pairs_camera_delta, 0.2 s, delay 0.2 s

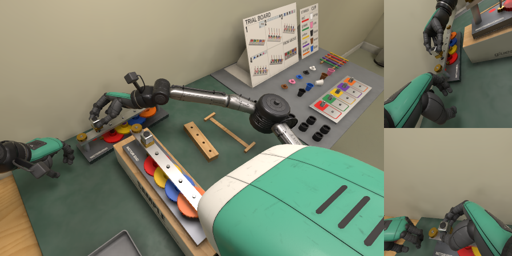R -292 -24 660, -66 76 -1, -67 -58 47, 19, tips 15 28 124, 23 62 126, 6 62 125, -10 43 56, -22 42 51. L -373 112 613, -8 66 75, -26 71 -65, 32, tips 15 -23 124, 23 -70 125, 6 -70 126, -10 -41 66, -22 -40 59. Base. Camera 621, 8 -66 -75

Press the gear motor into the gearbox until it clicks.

R: position x=+0 y=+4 z=+4 grip=-15 thumb thumb_x=+5 thumb_y=+35 thumb_z=-16 index index_x=-3 index_y=-21 index_z=-9 middle middle_x=+0 middle_y=-13 middle_z=-6 ring ring_x=+0 ring_y=+0 ring_z=+0 little little_x=+1 little_y=-1 little_z=+1 | L: position x=+0 y=-1 z=-1 rotation rx=+0.1 ry=+0.0 rz=+0.0 grip=+1 thumb thumb_x=+0 thumb_y=+0 thumb_z=+0 index index_x=+1 index_y=-1 index_z=+0 middle middle_x=+0 middle_y=+0 middle_z=+0 ring ring_x=+0 ring_y=+0 ring_z=-1 little little_x=+0 little_y=+0 little_z=+0
